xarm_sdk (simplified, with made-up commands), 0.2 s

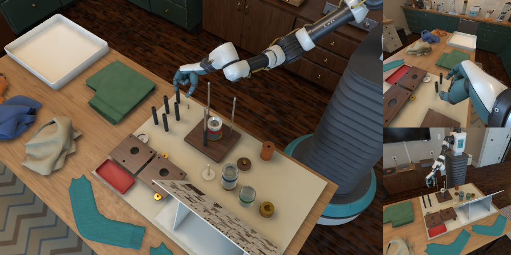R 584 -586 250, 52 -1 -85, 5 -100 5, 22, tips 15 21 124, 15 73 125, 6 43 74, -10 40 66, -21 39 60. Base. Camera 1173 -18 1199, -42 -38 -83, -63 77 -3
arm.set_servo_cartesian([584.1, -585.6, 250.2, 177.0, -31.2, 4.6])
arm.set_gripper_position(198)
arm.move_thumb(14.8, 20.7, 124.3)
arm.move_index(15.0, 72.8, 125.3)
arm.move_middle(5.8, 43.3, 74.5)
arm.move_ring(-9.9, 40.2, 66.1)
arm.move_little(-21.0, 38.8, 59.6)
base.move(0.0, 0.0, 0.0)

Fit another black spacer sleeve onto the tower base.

arm.set_servo_cartesian([577.2, -614.6, 202.8, 177.8, -36.4, 4.7])
arm.set_gripper_position(204)
arm.move_thumb(14.9, 20.4, 124.3)
arm.move_index(14.5, 73.3, 125.3)
arm.move_middle(5.7, 43.3, 74.6)
arm.move_ring(-10.2, 40.4, 65.5)
arm.move_little(-21.6, 38.7, 59.6)
